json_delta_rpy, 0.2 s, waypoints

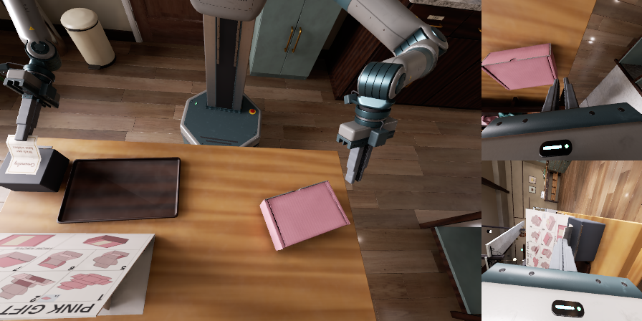R 658 -480 918, 97 10 -22, -22 -2 -97, 0. L 662 434 957, 48 21 -85, -41 91 0, 12. Base. Camera 919 86 1482, -44 5 -90, -10 99 11

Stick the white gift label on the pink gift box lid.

{"right": {"position": {"x": 3.2, "y": 0.6, "z": 6.3}, "rotation": {"roll": 0.0, "pitch": 0.4, "yaw": 0.1}, "grip": 0.03}, "left": {"position": {"x": 0.1, "y": 0.1, "z": -0.2}, "rotation": {"roll": -0.1, "pitch": 0.0, "yaw": 0.0}}, "base": {"forward": 0.1, "left": 0.0, "turn_left": 0.0}}
